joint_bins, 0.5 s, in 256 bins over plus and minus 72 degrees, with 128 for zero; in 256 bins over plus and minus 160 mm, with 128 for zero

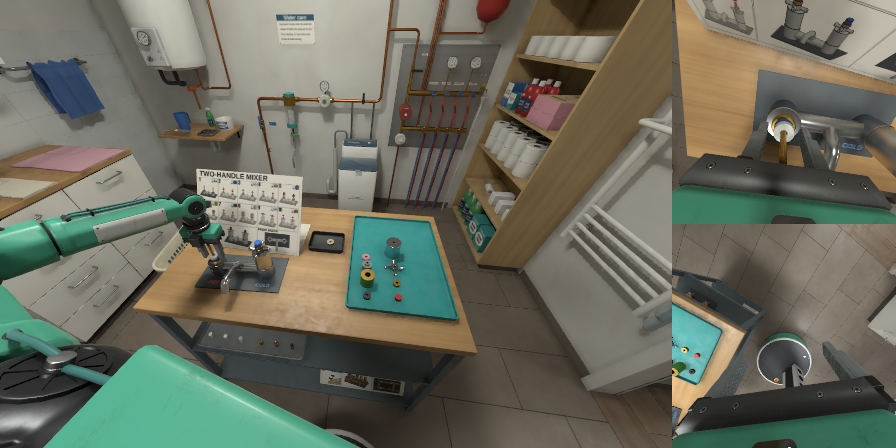R joints 100 83 -82 123 -79 104 -104, 420 -421 1142, 0 0 -100, -57 -82 0, 110. L joints 47 86 -62 98 85 -76 28, 468 595 913, 0 0 -100, 27 -96 0, 46. Torso joints 680. Base. Camera 133 30 1480, 71 26 -65, 35 -94 0

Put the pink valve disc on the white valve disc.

128 128 128 128 128 128 128 255 131 130 132 130 130 122 128 106 128 128 128 128
